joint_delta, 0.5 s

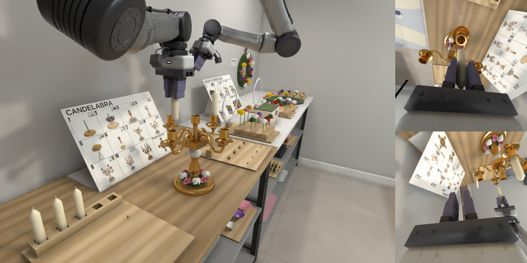R joints -38 23 12 140 52 -79 -49, 222 -255 390, 28 49 -82, -86 50 0, 15. L joints 31 38 -91 135 30 -95 -15, 199 113 344, 1 0 -100, 95 -32 1, 20. Torso joints 724. Base. Camera 0 749 473, 19 -92 -34, -98 -21 2

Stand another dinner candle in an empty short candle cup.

L421442413543371425587495 B500500500
